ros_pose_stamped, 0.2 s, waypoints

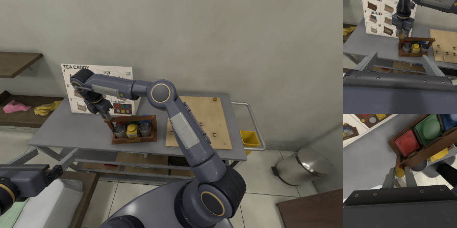R 557 104 153, 0 0 -100, -74 -67 0, 24. L 318 214 322, 78 -33 -53, -39 -92 0, 110. Base. Camera 42 -29 691, 58 -25 -77, -39 -92 0
right_pose: {position: {x: 0.5571, y: 0.1039, z: 0.1529}, orientation: {x: 0.914, y: -0.406, z: -0.001, w: 0.002}}
right_gripper: {position: 0.0241}
left_pose: {position: {x: 0.3184, y: 0.2142, z: 0.3216}, orientation: {x: 0.857, y: -0.174, z: 0.475, w: 0.096}}
left_gripper: {position: 0.1100}
base: {forward: 0.0000, left: 0.0000, turn_left: 0.000}

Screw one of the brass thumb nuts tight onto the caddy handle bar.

right_pose: {position: {x: 0.5570, y: 0.1039, z: 0.1531}, orientation: {x: 0.914, y: -0.405, z: -0.002, w: 0.002}}
right_gripper: {position: 0.0433}
left_pose: {position: {x: 0.3183, y: 0.2142, z: 0.3216}, orientation: {x: 0.857, y: -0.174, z: 0.475, w: 0.096}}
base: {forward: 0.0001, left: -0.0001, turn_left: 0.000}
